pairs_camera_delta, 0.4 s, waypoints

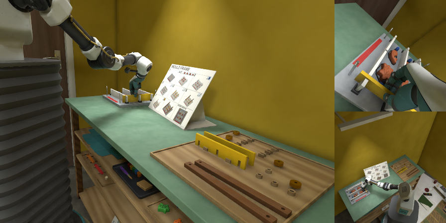R -205 -104 1378, -2 95 31, -58 -27 77, 2, tips 15 38 124, 24 55 125, 5 55 125, -10 43 56, -21 38 56. Base. Camera 1126, 5 -96 -27

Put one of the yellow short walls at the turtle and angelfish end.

position x=-2 y=+2 z=+1 rotation rx=+0.5 ry=-0.4 rz=-0.3 grip=-2 thumb thumb_x=+2 thumb_y=+23 thumb_z=-10 index index_x=-3 index_y=-11 index_z=-5 middle middle_x=+0 middle_y=-12 middle_z=-7 ring ring_x=+0 ring_y=+0 ring_z=-1 little little_x=+1 little_y=+0 little_z=+0 | base forward=+0 left=+0 turn_left=+0.0
